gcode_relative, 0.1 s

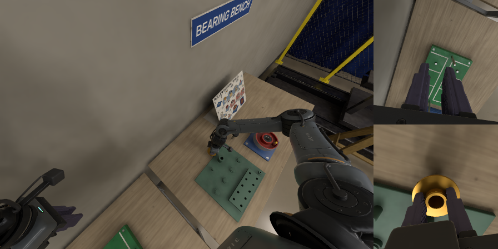R 354 -352 923, 0 0 -100, 66 -75 0, 30. L 358 240 1352, 0 0 -100, -91 -42 0, 21. Base. Head -34 59. Camera 216 -38 1765, 42 -29 -86, -57 -82 0

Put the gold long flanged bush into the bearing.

T1 G91 G1 X-0.6 Y-0.8 Z8.0 A0.0 B0.0 C0.0 S1.4
